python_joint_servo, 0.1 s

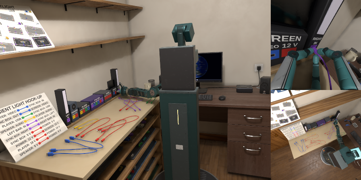R joints -62 55 34 85 -23 14, 451 708 874, 69 71 -14, 70 -71 -9, 12, tips 0 -16 153, 12 7 151, -11 7 151. Torso joints 473. Base. Camera -1503 -301 1426, 89 39 -25, 38 -92 -9
arm.servo_j([-1.085, 0.954, 0.602, 1.480, -0.408, 0.241])
arm.gripper.move(0.012)
arm.move_thumb(0.000, -0.016, 0.153)
arm.move_index(0.012, 0.007, 0.151)
arm.move_middle(-0.011, 0.007, 0.151)
torso.move(0.473)
base.move(0.000, 0.000, 0.000)

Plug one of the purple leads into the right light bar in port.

arm.servo_j([-1.086, 0.903, 0.724, 1.322, -0.420, 0.415])
arm.gripper.move(0.026)
arm.move_thumb(0.000, -0.018, 0.153)
arm.move_index(0.019, 0.012, 0.154)
arm.move_middle(-0.019, 0.012, 0.154)
base.move(0.000, 0.000, -0.001)
